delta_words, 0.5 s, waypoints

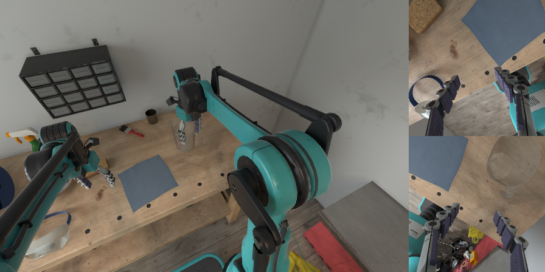R -56 560 522, 1 100 0, 66 0 75, 73. L -382 615 330, 0 100 0, 100 0 10, 73. Camera 786, 0 74 68, 100 0 0

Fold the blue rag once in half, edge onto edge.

R left 64 down 84 near 17 ccw 35 close 26 L right 19 down 61 away 27 cw 30 close 27
